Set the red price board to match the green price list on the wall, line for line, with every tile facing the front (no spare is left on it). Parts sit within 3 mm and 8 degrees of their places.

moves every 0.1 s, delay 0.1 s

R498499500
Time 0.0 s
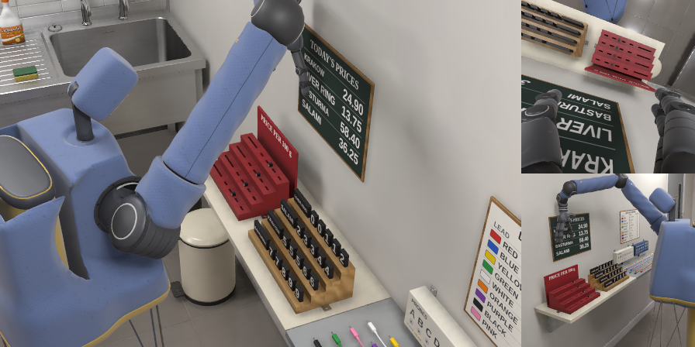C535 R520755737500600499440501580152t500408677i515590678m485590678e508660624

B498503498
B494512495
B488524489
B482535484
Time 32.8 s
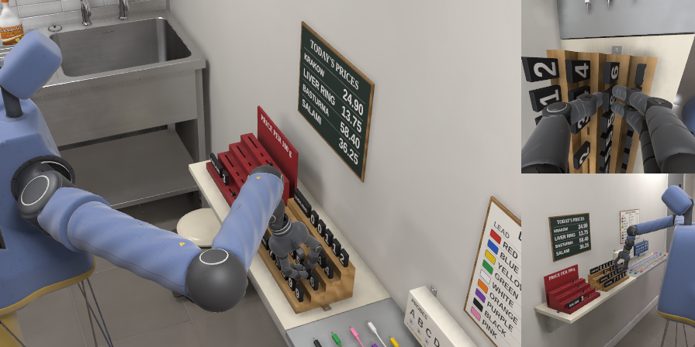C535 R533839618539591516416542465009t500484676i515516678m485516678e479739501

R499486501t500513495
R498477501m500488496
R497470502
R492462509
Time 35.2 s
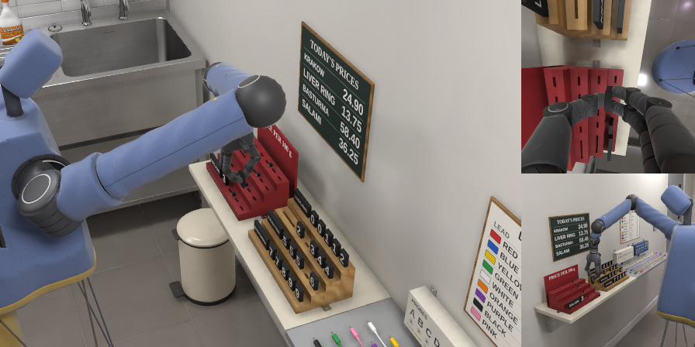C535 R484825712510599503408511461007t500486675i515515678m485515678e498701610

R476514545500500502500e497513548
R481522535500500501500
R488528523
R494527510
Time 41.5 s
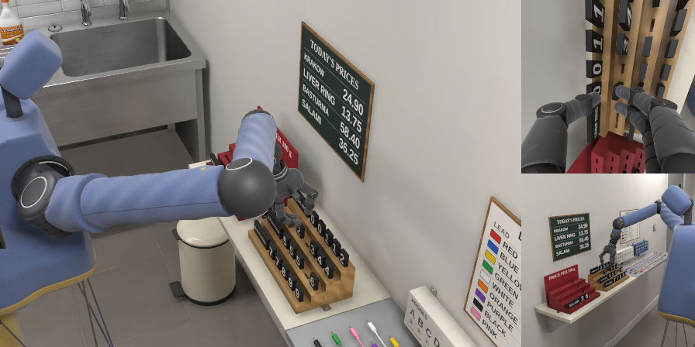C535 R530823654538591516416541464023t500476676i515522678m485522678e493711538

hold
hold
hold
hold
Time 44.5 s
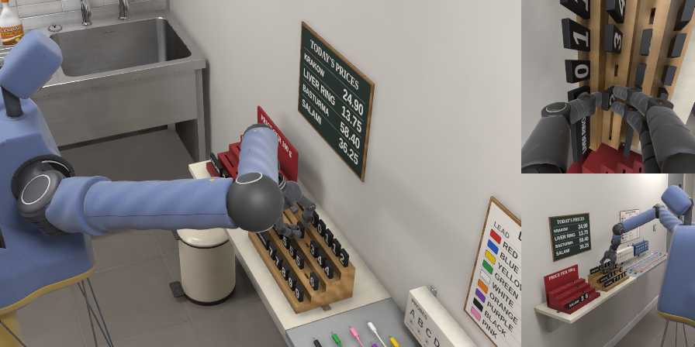C535 R530832654539591516416542464012t500482676i515517678m485516678e497720537

hold
R499495501t500513495
R499489501
R499481501
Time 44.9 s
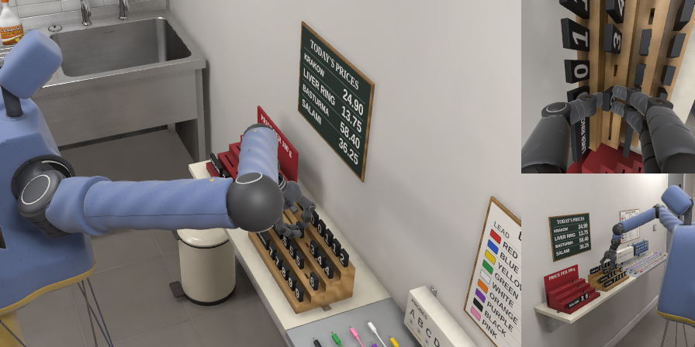C535 R530832654538591516416541464010t500484675i515516677m485516678e496720537

R498474500
R494466505
R487461512500500500500e494479506
R478466524499500502500e498475521
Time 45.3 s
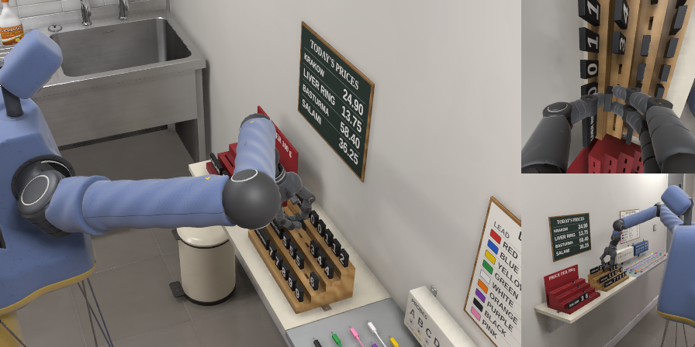C535 R528821655539591516416542464007t500485675i515516677m485515677e494713537

R470481536498500504500e505478537
R467496543497500506500e511484549
R467505544497500507500e512488552
R466508543497500507500e511492552
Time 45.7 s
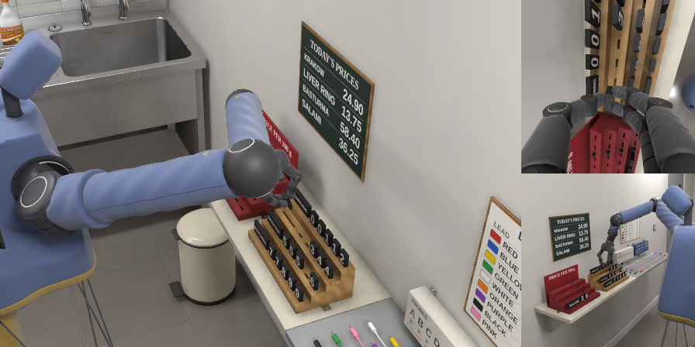C535 R516814670533593514414536463007t500485675i515516677m485515677e497704557

R466508543497500508500e509496552
R466507543497500508500e508499552
R466508544497500508500e507501552
R466508544497499508500e506503551
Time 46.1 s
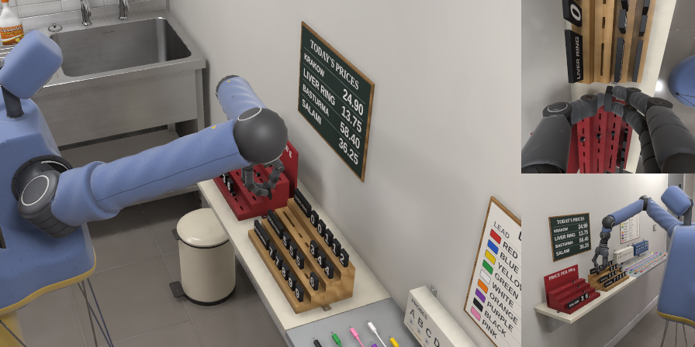C535 R502819687523597509411524462007t500485675i515516677m485515677e500702581

R466509544497499508500e505505551
R467511542497500508500t500510496i500490496m500488496e504508549
R467516541498500507500e504514548
R472523535499500505500e504518542
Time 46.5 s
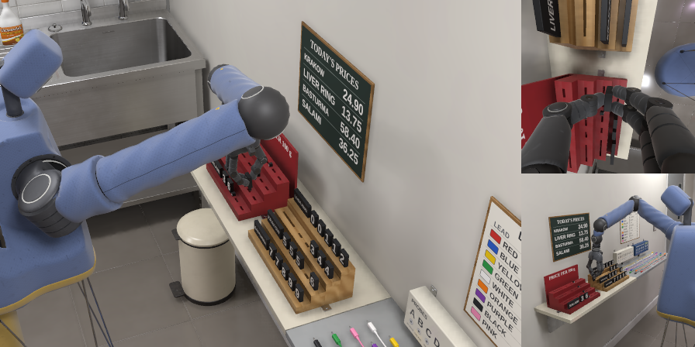C535 R488824705512599504409512461007t500485675i515515677m485514678e501704604

R480530525500500503500e505521533
R489530514
R495524505
R498514501500500500500
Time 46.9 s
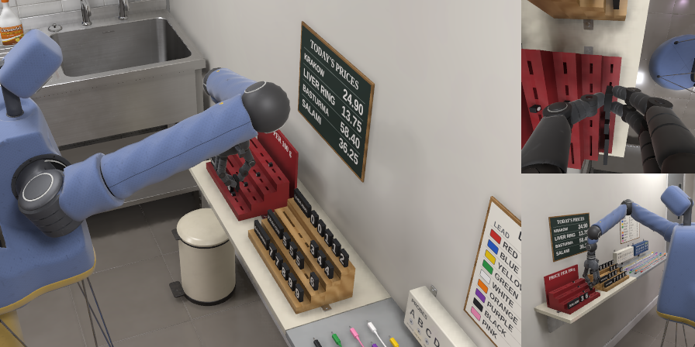C535 R481836715508600503408508461007t500485675i515515677m485514678e503712614

hold
hold
hold
hold
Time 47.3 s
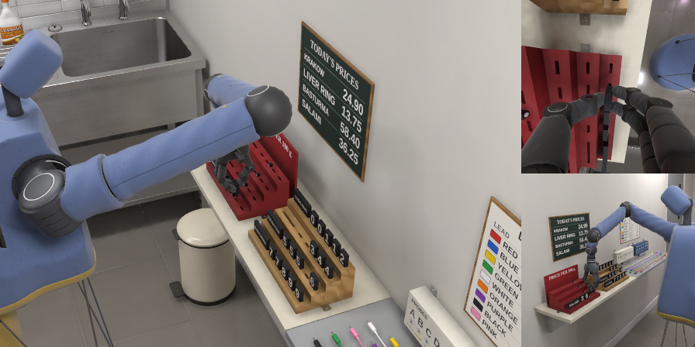C535 R481839715508600503408508461007t500485675i515515677m485514678e503713615

hold
R499499500
hold
R499499500
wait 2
R500503501501497501500
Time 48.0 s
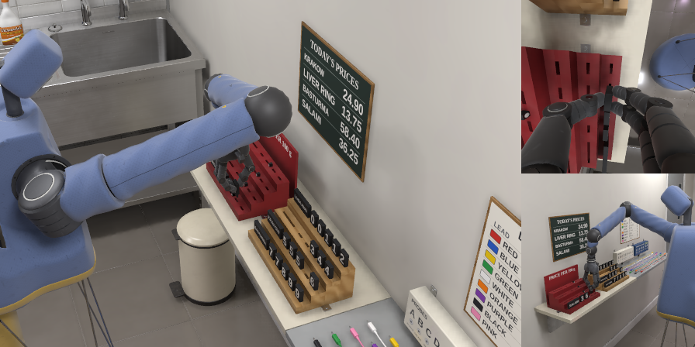C535 R481839714508600503408508461007t500485675i515515677m485514678e503713615

R501506501501495503500
R500507500
R499507500
R498506500
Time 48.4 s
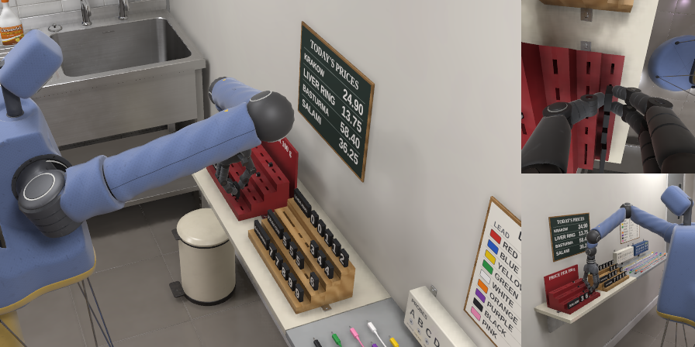C535 R481842715505600504410506457007t500485675i515515677m485514678e504716614

R498505501
R499504501
R499504500
R499502500
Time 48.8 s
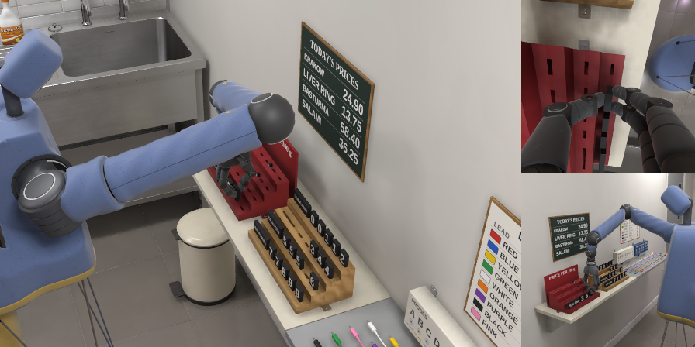C535 R481844715505600504410506457007t500485675i515515677m485514678e505717614

hold
hold
hold
R498501500502500493500t500507498i500491497m500490496
R497503500505500487500t500506498i500492497
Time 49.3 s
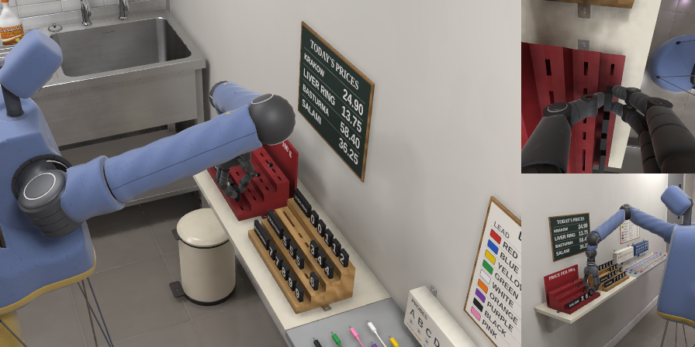C535 R482845715506600504410507457007t500485675i515515677m485514678e505717615

R496503499506500484500t500506498i500493498m500491496e496493508
R496504499507500484500t500505498i500494498m500492497e495493511
R496504500507500484500m500493497
R497504500506500485500
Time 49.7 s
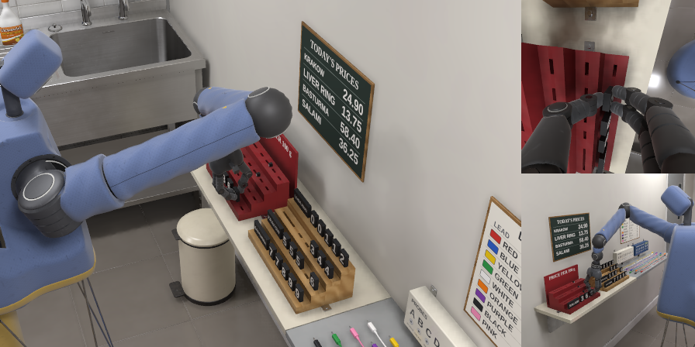C535 R480846714527595513414530459008t500484676i515515677m485514677e503714619

R498502500504500490500i500495499m500494498
R500500501t500506498i500496499
hold
hold
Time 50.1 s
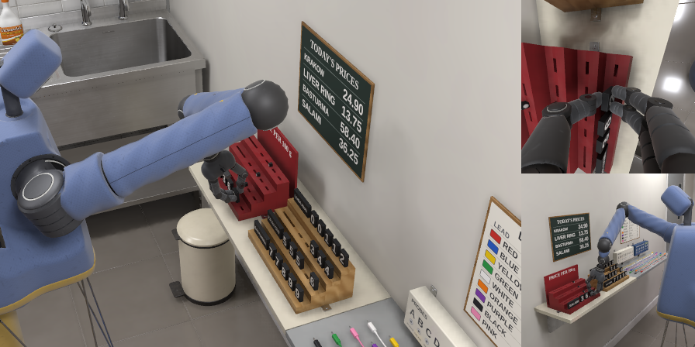C535 R480847714537591518418541460009t500483677i515515677m485514677e501713623

Rt500505498i500497499m500496499
Rt500502500i500499500m500499500
Rt500499500i500501500m500501500
Rt500497500i500502500m500502500
